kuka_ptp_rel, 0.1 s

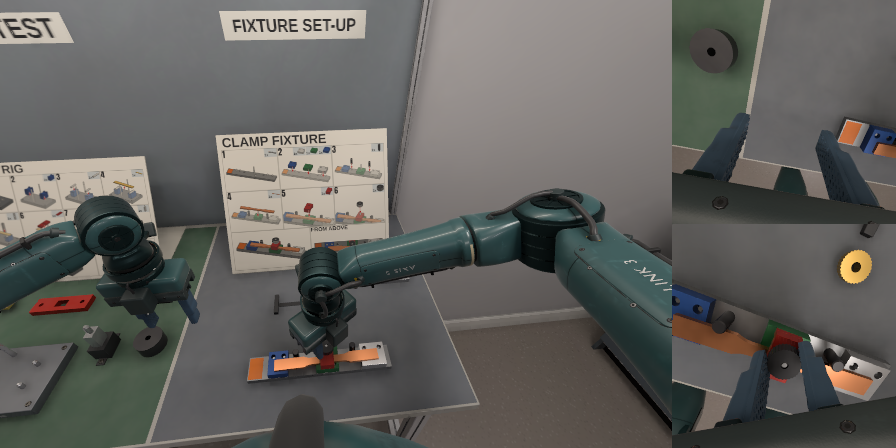R joints 78 17 -105 101 -105 75 -128, 378 -17 61, 0 -1 -100, 57 -82 1, 27. L joints 56 55 -62 113 73 -97 53, 414 244 144, 0 -1 -100, 1 -100 1, 60. Torso joints 496. Base. Head -6 40. Camera 114 -9 584, 76 -8 -64, -10 -99 0

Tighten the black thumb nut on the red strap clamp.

R: PTP_REL {A1 -0.88, A2 0.20, A3 1.00, A4 -0.05, A5 -0.65, A6 0.86, A7 11.43}
R: GRIP(0.4)
